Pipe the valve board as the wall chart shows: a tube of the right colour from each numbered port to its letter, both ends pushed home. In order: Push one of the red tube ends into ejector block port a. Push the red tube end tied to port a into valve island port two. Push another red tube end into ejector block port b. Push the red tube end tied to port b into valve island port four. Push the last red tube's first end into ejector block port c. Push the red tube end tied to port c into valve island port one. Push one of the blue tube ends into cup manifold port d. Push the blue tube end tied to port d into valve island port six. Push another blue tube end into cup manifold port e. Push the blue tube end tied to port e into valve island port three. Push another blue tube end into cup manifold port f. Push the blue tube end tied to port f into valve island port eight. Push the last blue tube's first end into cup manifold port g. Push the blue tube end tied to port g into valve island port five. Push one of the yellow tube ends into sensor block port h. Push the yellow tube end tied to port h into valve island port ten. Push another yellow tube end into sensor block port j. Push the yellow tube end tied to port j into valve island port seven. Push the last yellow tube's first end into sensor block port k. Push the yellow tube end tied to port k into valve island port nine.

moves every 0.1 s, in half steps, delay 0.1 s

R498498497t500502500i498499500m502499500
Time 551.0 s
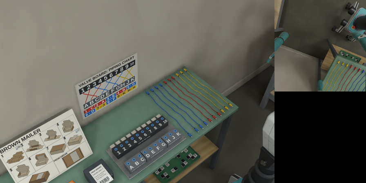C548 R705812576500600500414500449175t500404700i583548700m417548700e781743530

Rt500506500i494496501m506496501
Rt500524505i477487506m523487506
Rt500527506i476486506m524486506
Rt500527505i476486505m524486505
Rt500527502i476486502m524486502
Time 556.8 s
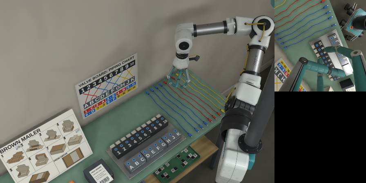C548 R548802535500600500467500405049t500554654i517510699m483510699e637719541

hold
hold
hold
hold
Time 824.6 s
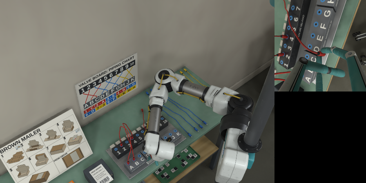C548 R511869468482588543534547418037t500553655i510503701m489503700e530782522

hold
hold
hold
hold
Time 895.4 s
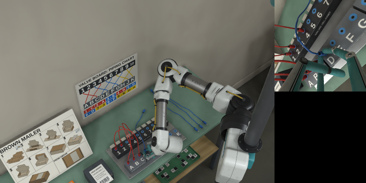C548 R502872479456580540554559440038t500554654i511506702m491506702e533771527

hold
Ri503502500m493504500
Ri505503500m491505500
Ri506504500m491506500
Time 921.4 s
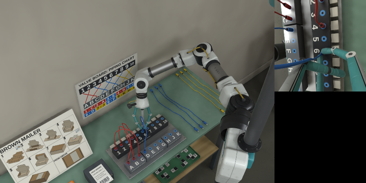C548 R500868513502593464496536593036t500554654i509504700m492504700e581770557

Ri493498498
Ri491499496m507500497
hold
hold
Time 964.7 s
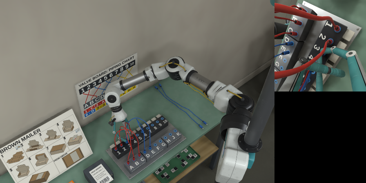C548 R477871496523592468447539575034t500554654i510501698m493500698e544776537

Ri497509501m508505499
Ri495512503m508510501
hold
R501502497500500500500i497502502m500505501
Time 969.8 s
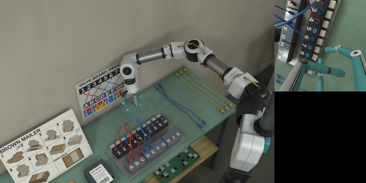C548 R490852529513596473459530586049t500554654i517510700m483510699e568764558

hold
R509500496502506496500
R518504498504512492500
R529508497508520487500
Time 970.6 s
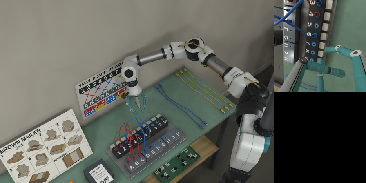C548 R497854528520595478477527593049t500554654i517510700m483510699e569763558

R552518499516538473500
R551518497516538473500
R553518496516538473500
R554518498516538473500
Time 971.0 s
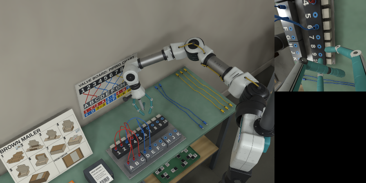C548 R506858529530593481502520598049t500554654i517510700m483510699e569763558

R554518498516538473500
R552518499516536473500
R552518499517536475500e497506499
R552518499516538473500e500508500
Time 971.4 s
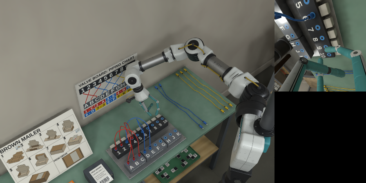C548 R517862529541589481529507596049t500554654i517510700m483510699e569764558

R552518499517538475500e505516504
R552520499516538473500e509530506
R552520499516538473500e513534508
R553520501516538473500
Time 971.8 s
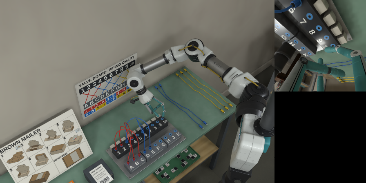C548 R526865529550584479549492587049t500554654i517510700m483510699e570767559

R553520501516536473500
R553518501516536473500
R553520501516538473500
R553518501517538475500
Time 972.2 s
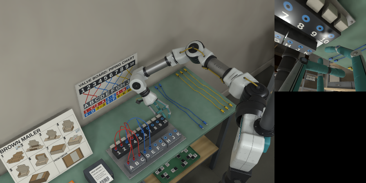C548 R536868529558577474564476573049t500554654i517510700m483510699e573771561

R553520501517538475500
R555520500517536475500
R556520501516538473500e526534514
R553518501516538473500e529538515
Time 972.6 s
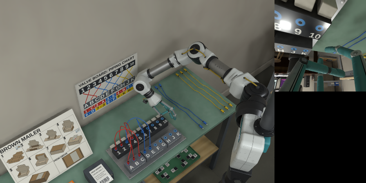C548 R545871529563571468574459554049t500554654i517510700m483510699e576774563

R554520502516538473500e530532513
R554520502516538473500
R556520501517538475500
R556520501517538475500
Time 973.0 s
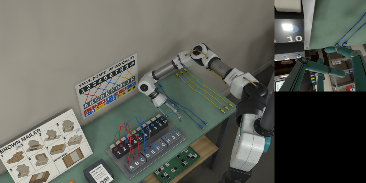C548 R554875530565564459576443532049t500554654i517510700m483510699e582778565

R556520501517536475500e544534516
R556520501514536474500
R556520501514538474500
R556520501516538473500
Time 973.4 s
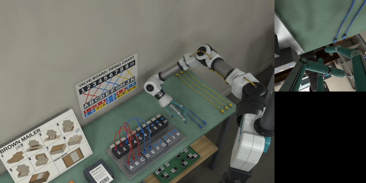C548 R564878530565558451570430511049t500554654i517510700m483510699e589783568

R556520501516538473500
R556520501516536473500
R557520503517538475500e558522515
R557520503517538475500
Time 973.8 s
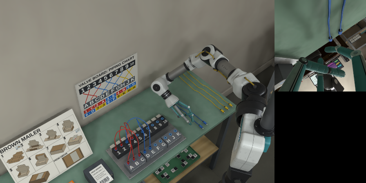C548 R571881530562553443560421492049t500554654i517510700m483510699e595785570

R557520503515538476500
R553520501515534476500
R550518500513532477500
R545518499513530480500
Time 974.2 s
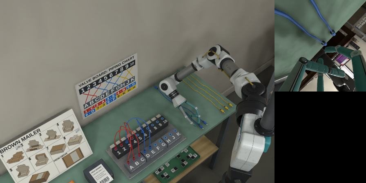C548 R580885530557550435544414473049t500554654i517510700m483510699e605787573

R542516501511526481500e544516505
R533516500508520487500
R522516500506514491500
R511516498
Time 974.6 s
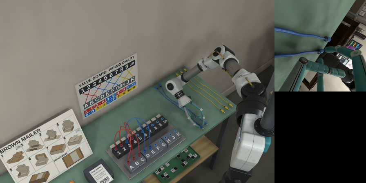C548 R586888530552549430530413462049t500554654i517510700m483510699e612789574

R505514497
hold
hold
hold
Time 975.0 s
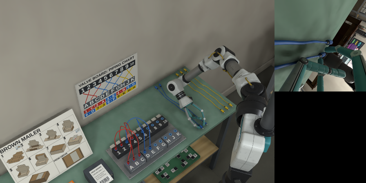C548 R587890530551549429529413460050t500554653i517510700m483510699e613790573

hold
R502500496499500498500
Ri495497501m504497501
hold
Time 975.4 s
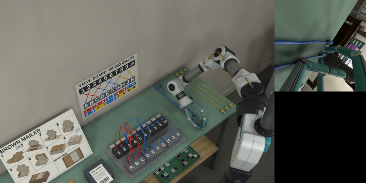C548 R587890530551549429529413460050t500554653i517510700m483510699e613790574

Ri494497500m505497501
Ri494496499m506496499
Ri495497499m506497499
Ri493496498m508495498
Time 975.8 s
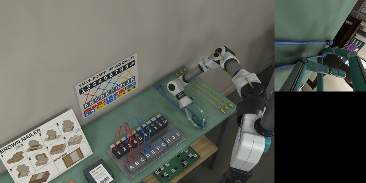C548 R587890530551549429528413460041t500554653i511507701m488507701e613790573

Ri491495497m508495498
Ri490494496m509495497
Rm510495496
Ri490495496
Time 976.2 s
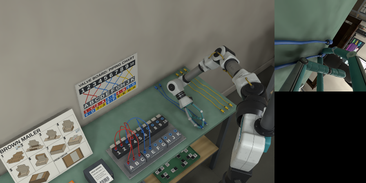C548 R587890530551549429528413460040t500554653i511506700m489506701e613790573

Rm511496496
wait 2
R501482497m504498499
R497460495501498502500
R490430492505498504500i491497497m504499499
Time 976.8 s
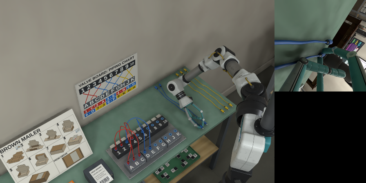C548 R587890530551549429528413460039t500554654i510505700m489505700e613790574

R484408487509498506500i493499498m506500498
R476388482515496512500
R468376478520496516500m507499498
R458370473526494521500
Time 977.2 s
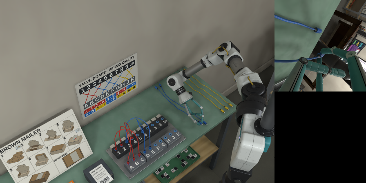C548 R584874528549555433533417455038t500554654i509503699m487505701e622780576

R455372468529494522500
R450374464530494523500
R445378460533494524500e511456502
R439382454535494527500e494456502
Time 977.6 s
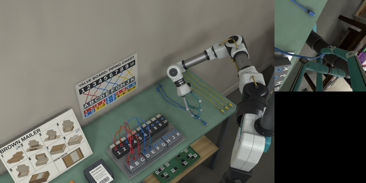C548 R575854524543572446545431443038t500554654i509503699m487505701e628772577

R434388448540494531500e481454501
R429396439542494535500e461454499
R426408432544494538500e442448495
R420430423545494540500
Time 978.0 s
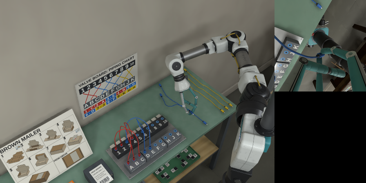C548 R563837517529590466558456432038t500554654i509503699m487505701e621763577

R418454415544494541500
R418490413545494542500
R424520414545496542500
R432550415546496544500
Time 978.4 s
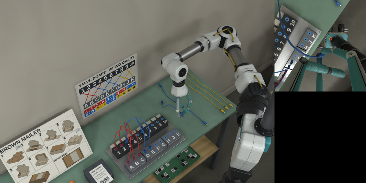C548 R548831506507599493567490427038t500554654i509503699m487505701e601754572

R437570419543496543500
R441586422542496542500e332488412
R444594427540498538500
R447594434532498534500
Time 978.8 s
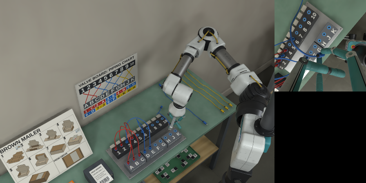C548 R536842496486598516567521429038t500554654i509503699m487505701e579751563

R450592442523500531500
R453584462514500524500
R458578480509500518500
R464566500e478538481
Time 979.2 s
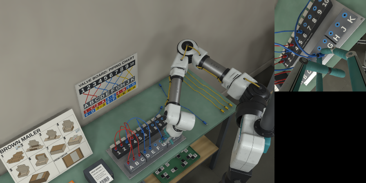C548 R526857487469590531562544435038t500554654i509503699m487505701e555758545

R470556513e495528496
R476540518e507514510
R482530517
R491516511
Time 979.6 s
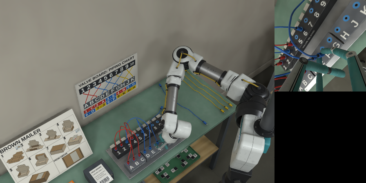C548 R520868488465588533560548436038t500554654i509503699m487505701e552764543

hold
hold
R502498496501500502500
hold
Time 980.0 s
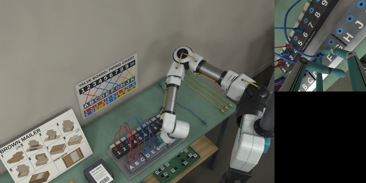C548 R518870490465588533560548436038t500554654i509503699m487505701e553765544

hold
R501498497
hold
hold
R502498499
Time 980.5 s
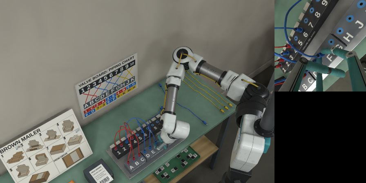C548 R518870490465587533560548436038t500554654i509503699m487505701e553765543

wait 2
R501500502500500507500
R501502502500500514500
R504504502500500522500
R504504502499500524500
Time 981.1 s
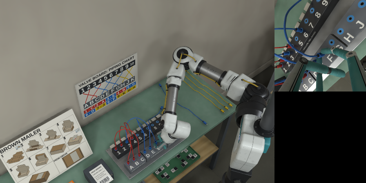C548 R518870490461586533557551436038t500554654i509503699m487505701e553766544

R504504502499500524500
R504504502499500520500
R503506501500500514500
R502506499
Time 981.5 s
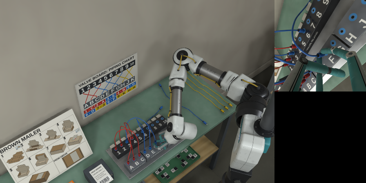C548 R518871491450580532550558436038t500554654i509503699m487505701e554769545

R502506499
R501506497
R502506499
R501506497
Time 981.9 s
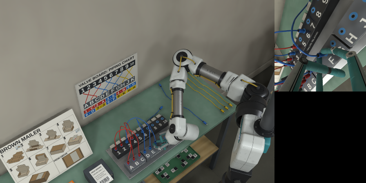C548 R518872491448579533549559436038t500554654i509503699m487505701e554770544

R501504497
hold
hold
R502500499
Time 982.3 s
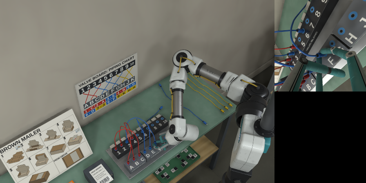C548 R518873491448579533549559436038t500554654i508502699m487504701e554771544

hold
hold
R502502496m506499498
hold
